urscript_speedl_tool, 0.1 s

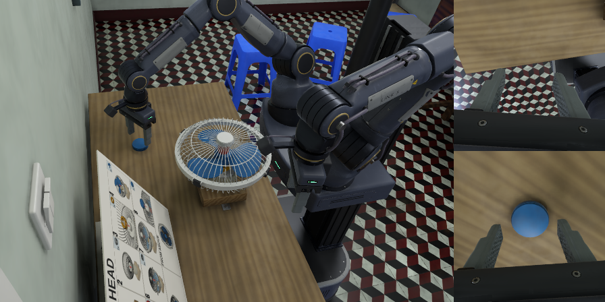R -205 831 894, -1 100 0, -79 -1 62, 64. L 195 607 503, 0 100 0, -2 0 100, 55. Base. Camera 1678, 6 70 71, 100 -9 0

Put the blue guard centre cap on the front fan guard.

speedl(in_tool([0.006, 0.005, 0.073, 0.00, 0.00, 0.00]), a=5) # right
rq_move(106) # right
speedl(in_tool([0.000, 0.000, 0.000, 0.00, 0.00, 0.00]), a=5) # left
rq_move(127) # left
set_base([0.000, 0.000, 0.00])
